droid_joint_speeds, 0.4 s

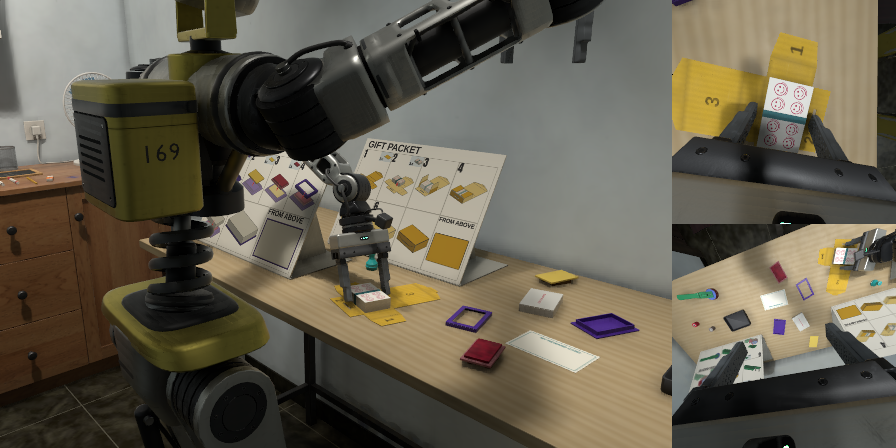R joints 124 39 -92 74 -69 115 -140, 463 -244 470, 0 0 -100, 0 100 0, 110. L joints 87 26 -124 100 -86 39 -37, 375 44 22, -9 -33 -94, -97 26 0, 72. Torso joints 478. Base. Camera -330 -755 461, 60 76 -27, 78 -62 -1

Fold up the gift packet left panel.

[0.00, 0.00, 0.00, 0.00, 0.00, 0.00, 0.00, 0.00, 0.04, -0.03, -0.03, 0.00, -0.02, 0.05, 0.06, 0.28, 0.000, 0.000, 0.000, 0.000]
